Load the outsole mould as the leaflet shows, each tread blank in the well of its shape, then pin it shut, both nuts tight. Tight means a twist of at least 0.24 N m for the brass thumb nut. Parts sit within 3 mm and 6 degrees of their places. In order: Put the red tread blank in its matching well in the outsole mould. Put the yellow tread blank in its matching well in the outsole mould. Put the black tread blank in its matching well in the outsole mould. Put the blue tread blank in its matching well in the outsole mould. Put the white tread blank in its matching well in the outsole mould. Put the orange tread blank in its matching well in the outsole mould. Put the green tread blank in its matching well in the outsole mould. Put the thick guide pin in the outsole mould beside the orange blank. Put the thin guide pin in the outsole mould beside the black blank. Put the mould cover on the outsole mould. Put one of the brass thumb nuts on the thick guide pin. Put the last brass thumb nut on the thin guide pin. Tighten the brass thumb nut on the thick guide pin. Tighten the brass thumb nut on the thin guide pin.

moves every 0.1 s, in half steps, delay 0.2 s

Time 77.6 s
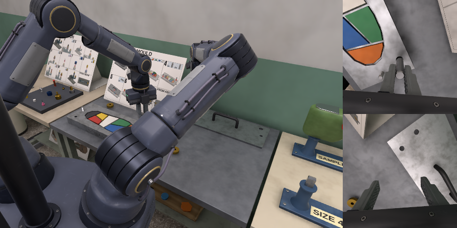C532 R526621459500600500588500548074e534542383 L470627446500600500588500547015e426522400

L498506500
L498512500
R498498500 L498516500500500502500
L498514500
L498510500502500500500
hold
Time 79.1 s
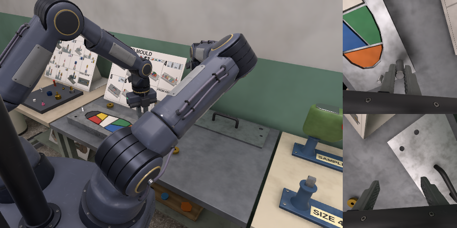C532 R526621459500600500588500548074e534542383 L470631447499600500589501547015e428524401

L496516499
L498530500500500500514
L498528502500500500512
hold
hold
hold
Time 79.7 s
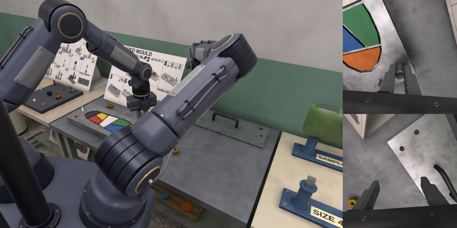C532 R526621459500600500588500548074e534542383 L470635447499600499588501547015e429526403

hold
hold
hold
R522496499500490500470 L499482492500502500500
R550492501500478500500 L502466484500504500500
R584488504500464498500 L510462469500510500500
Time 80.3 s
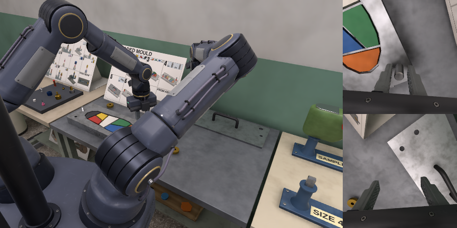C532 R526621459500600500588500548074e534542383 L470635447499600500588501547027e429526403

R600486508500456498500 L516474456500514500500
R614484510500454498500 L520484446500518500500
R604486509502456500500 L520490448500518500503
R584488506502464500500 L519494452500516500500
R560492505500474498500 L521494454500516500500
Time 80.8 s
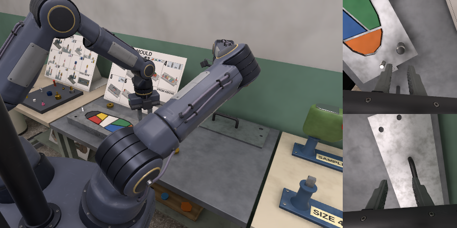C532 R550618461500600500567500574044e538548384 L474629437499600500593501536027e428522397

R530494502500486498500 L518496458500514500500
L516496460500514498500
L513498464500512498500
L513498464500512500500
L513498464500512500500
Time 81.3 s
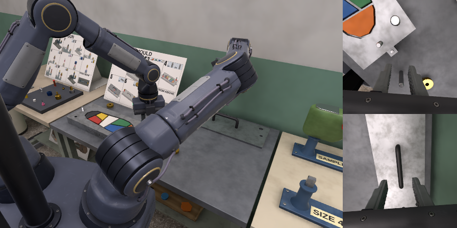C532 R561617462500600500554500584044e538554387 L479628427500600500597500524030e429520391

L513498464500512500500
L511502467500512500500
L508508473500510500500
L505506482
L499502492
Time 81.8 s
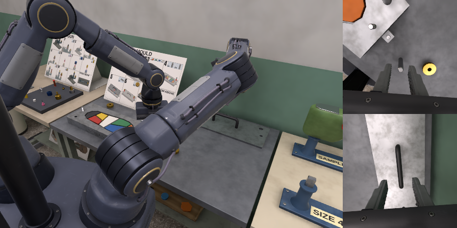C532 R561617462500600500554500584044e538553387 L482628418499600501599501513030e430519387

hold
hold
R498522500e506518501 L500518498
R496548499e512528502 L501536496
R496568497e512532502 L501544496
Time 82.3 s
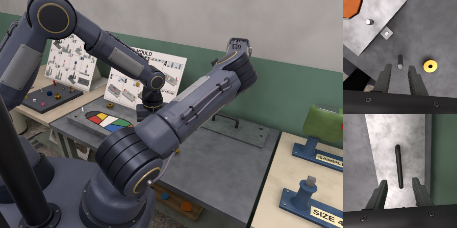C532 R561617462500600500554500584044e538553387 L483629417500600501599500512030e431520386

R494566499e510530503 L500534498498500500470
R494556499 L498520498
R496546499
R498540500
R498534500
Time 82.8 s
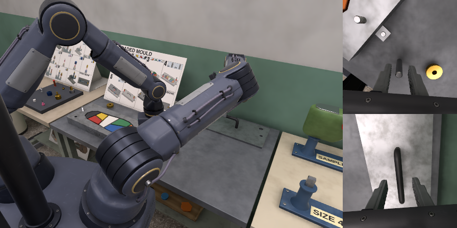C532 R560633462500600500554500584044e541560387 L484637416499600500599501512029e435524389

R498520500
R498506498
hold
R498498498500500498460
R498498498500500500460
R498498498500500500460
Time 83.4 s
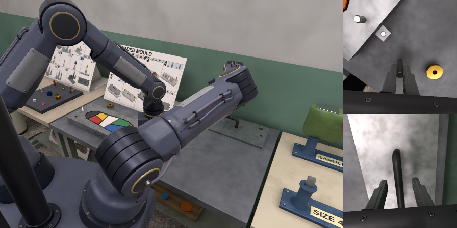C532 R560639462500600500554500584044e541564388 L483637416499600500599501512011e435524389

R498498498500500500460
hold
R498498500
hold
hold
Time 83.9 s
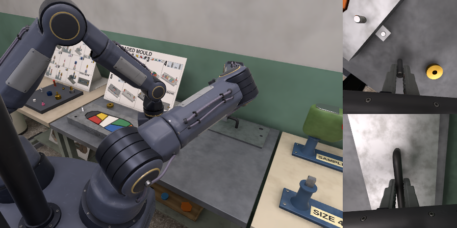C532 R561639462500600500554500584013e541564388 L483637416499600500599501512011e435524389

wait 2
L494476501
L485452504502502498500
L464432513502508498500
L442430522500516500500
L422444533498524502500
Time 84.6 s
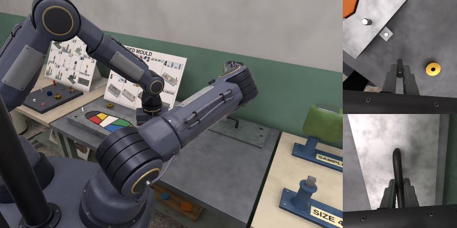C532 R561639462500600500554500584013e541564388 L482631417500600500599500511011e432521388

L412468538500530502500
L401486540500536500500
L395494542500538500500
L388498547500542500500
L388498549500542502500
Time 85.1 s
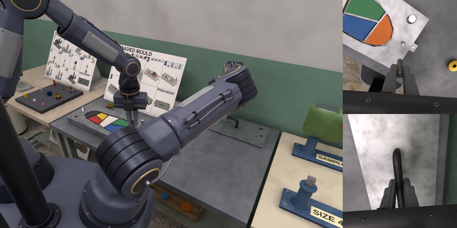C532 R561639462500600500554500584013e541564388 L461622426500600500599500486011e414511392

L388498551500542502500
L387500553500542500500
L391500557502544500500
L397500556502542500500
L401498557500542502500
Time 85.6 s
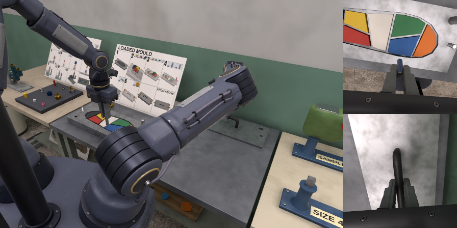C532 R561639462500600500554500584013e541564388 L432622440500600500587499450011e394508401

L405496557500540500500
L416496551500536500500
L429498542502530500500
L438502540502526502500
L440504538500524500500
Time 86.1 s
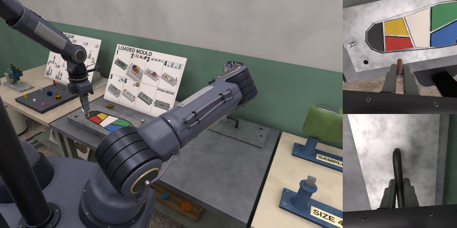C532 R561639462500600500554500584013e541564388 L409621454500600500565499424011e378509406

L442506538500522500500
L444512536500520500500
L458522526502514500500
L469528516502508500500
L485520506
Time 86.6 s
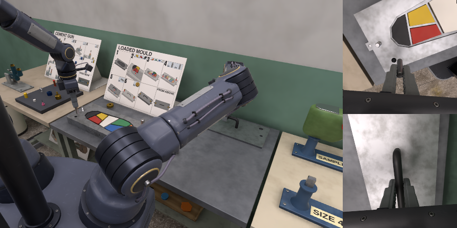C532 R561639462500600500554500584013e541564388 L395624464500600500548500413011e371512410

hold
L498500498500500500500
hold
hold
L501504496
L501510494
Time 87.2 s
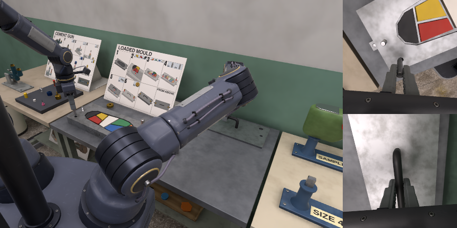C532 R561639462500600500554500584013e541564388 L392627465500600500546500411011e370514413

L501514494
L498514498
hold
hold
hold
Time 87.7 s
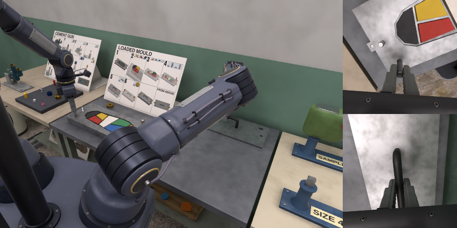C532 R561639462500600500554500584013e541564388 L392630465500600500546500411011e371514414

L499514496
L499528496500500500514e516514518
L499524496498500502512
L499510496
L499502496
hold
